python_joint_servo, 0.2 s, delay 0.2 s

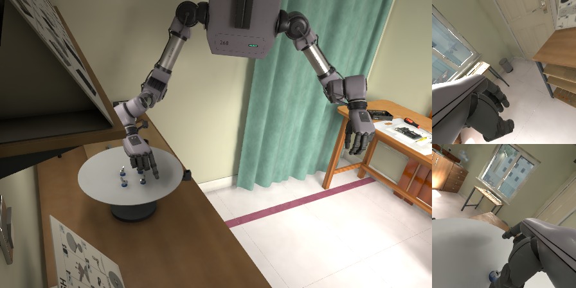R joints 10 21 94 57 -62 -43, 554 -288 181, 23 19 -95, 73 61 30, 70, tips 15 -12 123, 26 102 126, 5 44 74, -11 40 66, -27 38 59. L joints -1 43 124 27 -82 33, 461 420 307, 0 0 -100, -98 -20 0, 23, tips 15 -28 124, 22 -66 125, 5 -65 125, -11 -40 66, -27 -38 60. Torso joints 630. Base. Camera 1473 -64 857, -87 1 -50, -5 99 9
right.servo_j([0.176, 0.373, 1.648, 0.992, -1.077, -0.753])
right.gripper.move(0.070)
right.move_thumb(0.015, -0.012, 0.123)
right.move_index(0.026, 0.102, 0.126)
right.move_middle(0.005, 0.044, 0.074)
right.move_ring(-0.011, 0.040, 0.066)
right.move_little(-0.027, 0.038, 0.059)
left.servo_j([-0.024, 0.747, 2.166, 0.466, -1.433, 0.573])
left.gripper.move(0.023)
left.move_thumb(0.015, -0.028, 0.124)
left.move_index(0.022, -0.066, 0.125)
left.move_middle(0.005, -0.065, 0.125)
left.move_ring(-0.011, -0.040, 0.066)
left.move_little(-0.027, -0.038, 0.060)
torso.move(0.630)
base.move(0.000, 0.000, 0.000)

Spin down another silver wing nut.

right.servo_j([0.090, 0.465, 1.716, 1.071, -1.032, -0.737])
right.move_index(0.026, 0.105, 0.124)
right.move_ring(-0.012, 0.040, 0.065)
left.servo_j([-0.026, 0.753, 2.166, 0.468, -1.430, 0.576])
left.move_ring(-0.012, -0.040, 0.066)
